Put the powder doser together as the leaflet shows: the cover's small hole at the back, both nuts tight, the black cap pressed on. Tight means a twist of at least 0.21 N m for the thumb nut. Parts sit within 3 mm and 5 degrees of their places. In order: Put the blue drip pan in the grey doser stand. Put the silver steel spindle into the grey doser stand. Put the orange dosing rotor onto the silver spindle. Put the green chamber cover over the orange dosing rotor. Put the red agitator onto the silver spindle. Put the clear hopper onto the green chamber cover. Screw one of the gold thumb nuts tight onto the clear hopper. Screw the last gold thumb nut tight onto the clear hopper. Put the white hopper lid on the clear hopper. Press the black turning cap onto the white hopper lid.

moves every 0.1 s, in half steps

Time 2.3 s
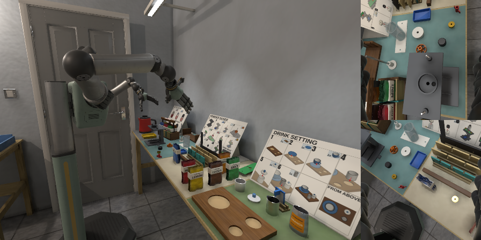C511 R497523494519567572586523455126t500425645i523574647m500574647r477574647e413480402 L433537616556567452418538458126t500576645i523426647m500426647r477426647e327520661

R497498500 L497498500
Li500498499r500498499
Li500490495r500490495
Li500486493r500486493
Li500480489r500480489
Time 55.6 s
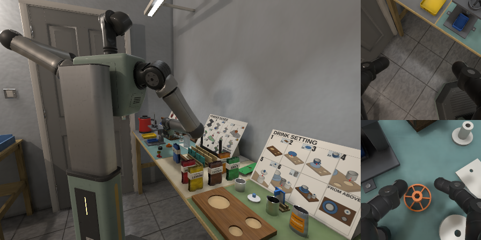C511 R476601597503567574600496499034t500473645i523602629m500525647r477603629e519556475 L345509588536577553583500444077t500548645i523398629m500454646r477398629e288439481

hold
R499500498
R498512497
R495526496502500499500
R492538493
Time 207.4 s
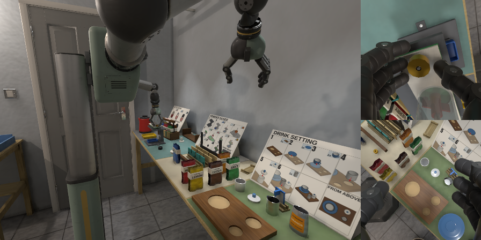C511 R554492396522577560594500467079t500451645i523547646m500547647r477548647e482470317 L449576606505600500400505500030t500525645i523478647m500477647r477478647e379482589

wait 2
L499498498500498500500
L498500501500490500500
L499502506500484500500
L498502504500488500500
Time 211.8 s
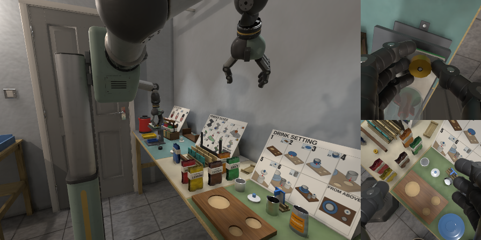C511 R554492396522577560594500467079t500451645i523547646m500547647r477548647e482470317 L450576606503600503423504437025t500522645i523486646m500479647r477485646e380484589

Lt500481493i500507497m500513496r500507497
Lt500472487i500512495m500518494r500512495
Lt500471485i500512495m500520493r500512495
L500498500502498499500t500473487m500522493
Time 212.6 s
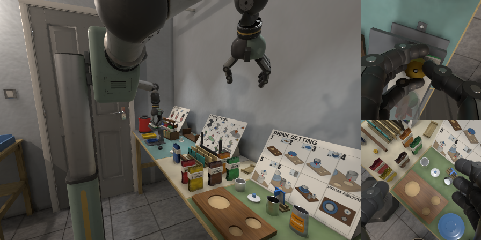C511 R554492396522577560594500467079t500451645i523547646m500547647r477548647e482470317 L449576605503600502420504440014t500511642i523500641m500479648r477499641e380484589

L500500507500538497500t500482491i500499501m500521493r500499501
L500500507499538498500t500484492m500519494
L502500509502536499500t500486493i500498501
L503500508502536499500t500487494i500498501m500518494r500497501
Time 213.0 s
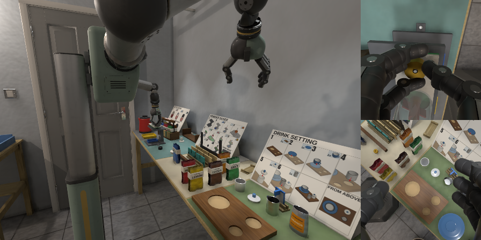C511 R553492396522577560594500467079t500451645i523547646m500547647r477548647e482470318 L449576605504600501408504461013t500510642i523499642m500479648r477500641e379482589

L503500508500536500500t500488496m500517495r500496502
L503500508500536500500t500489496i500498502m500516495
L502500506502536499500i500498501r500494503
L502500506502536499500t500489495
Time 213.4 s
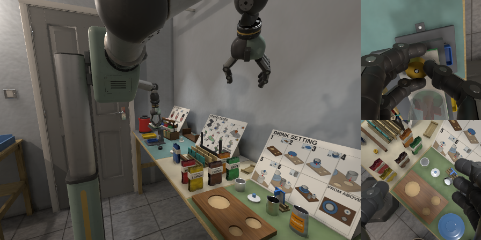C511 R554492396522577560594500467079t500451645i523547646m500547647r477548647e482470318 L449576605504600500401504490014t500511643i523497643m500480648r477501641e379482589

L504500505502524499500t500491497i500498501m500514496
Lt500492497i500498501r500493504
Lt500493497i500498501m500512496r500492504
Lt500493497i500498501m500511497
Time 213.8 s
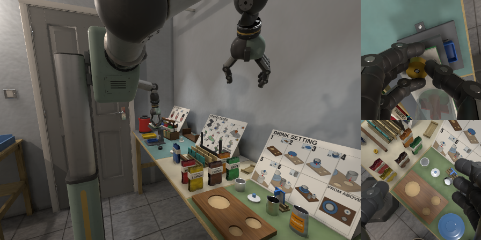C511 R553492396522577560594500467079t500451645i523547646m500547647r477548647e482470318 L449576606504600500400504500015t500513644i523495644m500480648r477501641e379482589

L502500503t500495498m500508498r500494503
Lt500498499i500501500m500503499r500498501
Lt500499500i500500499m500500499r500499500
Lt500499500i500499500m500500499
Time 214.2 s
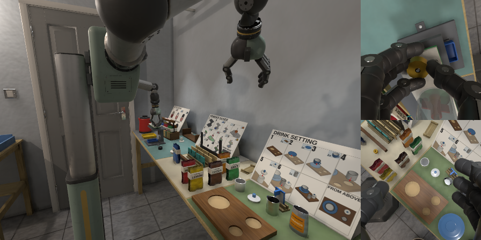C511 R554492396522577560594500467079t500451645i523547646m500547647r477548647e482470318 L449576606504600500400504500017t500515644i523494645m500480648r477500641e379482589

Lt500500499i500498500m500499500r500498501
Lt500500499i500498500m500499500r500497501
Lt500502499i500496500m500497500r500495501
Lt500506500i500490501m500496499r500487502
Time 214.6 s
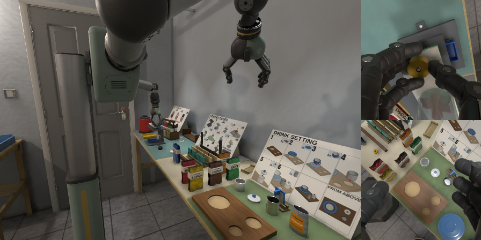C511 R554492396522577560594500467079t500451645i523547646m500547647r477548647e482470317 L449576606504600500400504500021t500517644i523493644m500478648r477499642e379482589

Lt500509500i500487502m500496499r500483504
L499498498t500507501i500489502m500499499r500483504
Lt500503500i500493501m500501499
Lm500502500
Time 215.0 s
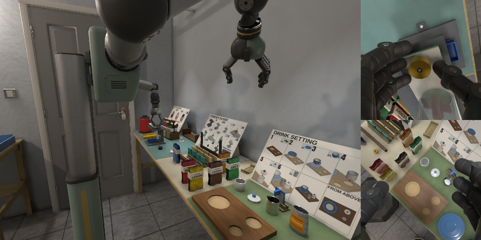C511 R554492396522577560594500467079t500451645i523547646m500547647r477548647e482470317 L449576606504600500400504500031t500524645i523480646m500475647r477481646e379482589

Lm500502500
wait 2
Lt500500501
L497498500500498500500
L497500502500490500500
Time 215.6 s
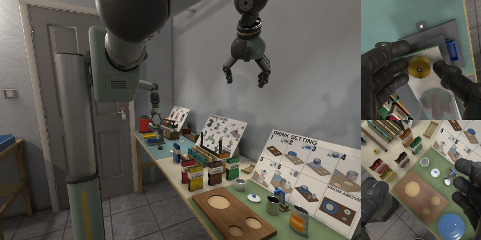C511 R554492396522577560594500467079t500451645i523547646m500547647r477548647e482470317 L449576606504600500400504500029t500524645i523478646m500477647r477478646e379482589

L499502506500484500500
L498502504500488500500
Lt500501500
hold
